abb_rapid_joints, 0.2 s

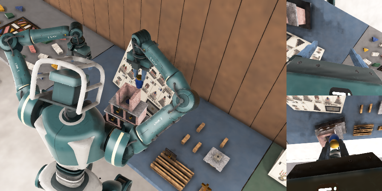R joints 146 36 -102 98 -43 105 -109, 341 -147 400, 0 0 -100, -13 -99 0, 28. L joints 134 48 -110 107 -59 96 50, 397 212 281, 0 0 -100, 10 99 0, 104. Torso joints 346. Base. Camera -486 -507 1308, 61 25 -75, 42 -91 4
T_ROB_R: MoveAbsJ [145.6,36.1,-102.0,97.9,-42.8,105.4,-109.2], vmax, fine, tool0;
T_ROB_R: g_MoveTo 28.0;
T_ROB_L: MoveAbsJ [134.1,48.0,-109.9,107.1,-58.8,95.6,49.6], vmax, fine, tool0;
T_ROB_L: g_MoveTo 103.9;
Set_torso [345.8];
Set_base [0.0,0.0,0.0];

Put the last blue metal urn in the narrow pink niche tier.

T_ROB_R: MoveAbsJ [146.1,32.8,-100.3,98.9,-40.0,103.2,-105.9], vmax, fine, tool0;
T_ROB_R: g_MoveTo 20.5;
T_ROB_L: MoveAbsJ [134.2,48.0,-109.9,107.0,-58.8,95.6,49.6], vmax, fine, tool0;
Set_base [0.0,-0.2,0.0];
